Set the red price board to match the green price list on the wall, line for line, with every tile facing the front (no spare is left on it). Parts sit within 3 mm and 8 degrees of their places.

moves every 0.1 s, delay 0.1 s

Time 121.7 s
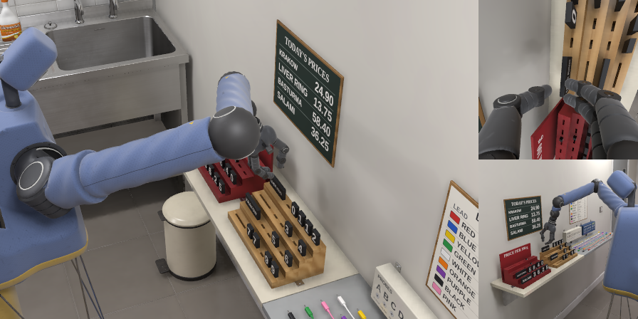C535 R531813678538591516416541465022t500477677i515521678m485521678e497703560

R502510500
hold
hold
hold
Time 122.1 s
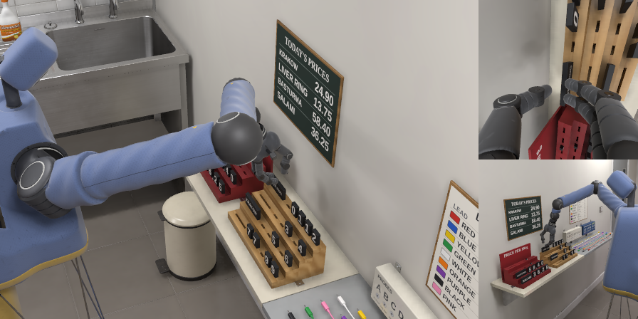C535 R532816677538591516416541465022t500477677i515521678m485521678e498704560

hold
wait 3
R498498501
hold
hold
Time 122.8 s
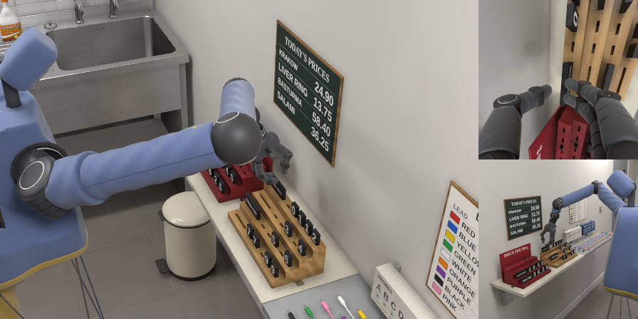C535 R532816678538591516416541465022t500477677i515521678m485521678e498704561

hold
R499504500499499500500
R499510500
R499516500
R498517500
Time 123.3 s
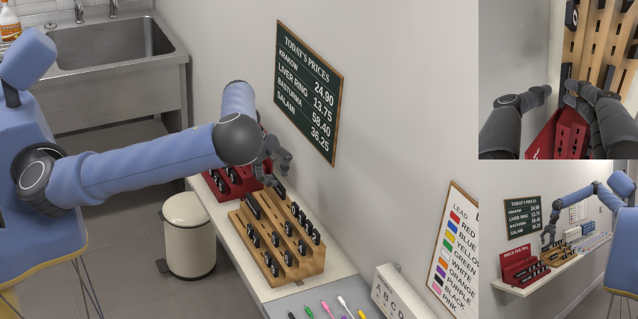C535 R532820677538591515416541464022t500477677i515521678m485521678e499706562

R498515500e504509502
R498511501500500499500
R498506501
hold
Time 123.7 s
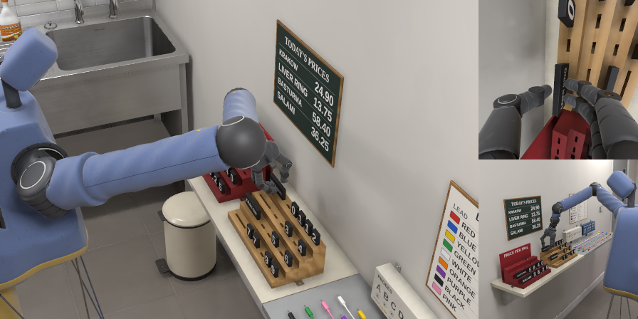C535 R532826678539591515417542464022t500477677i515521678m485521678e500709563

hold
hold
Rt500505500i500495500m500496501
hold
Rt500505500i500495500m500496500
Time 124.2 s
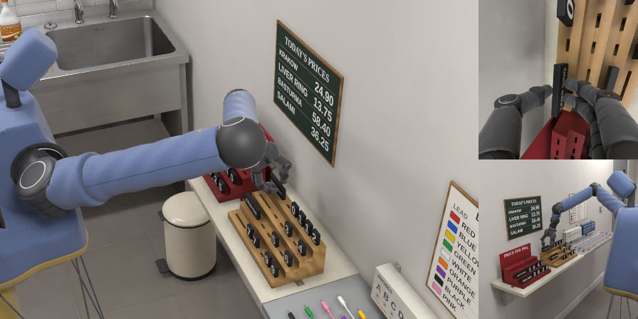C535 R532826677539591515417542464016t500480677i515518678m485519678e500709563

Rt500505500i500495500m500494500
Rt500501500i500499500m500494500
Rt500503499i500497499m500498499
Rt500509496i500493497m500495497
Rt500515494i500490496m500491496
